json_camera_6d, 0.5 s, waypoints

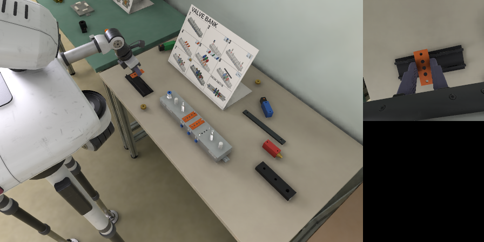R -207 -232 1247, 26 41 88, 61 63 -48, 25. Base. Camera 937, 0 -60 -80
{"arm": {"position": [-0.207, -0.232, 1.247], "rotation": [0.749, -0.657, 0.090, 0.612, 0.632, -0.475], "gripper": 0.025}, "base": [0.000, 0.000, 0.000]}

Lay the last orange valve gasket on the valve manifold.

{"arm": {"position": [-0.087, -0.157, 1.127], "rotation": [0.749, -0.656, 0.091, 0.612, 0.632, -0.475], "gripper": 0.000}, "base": [0.000, 0.000, 0.000]}
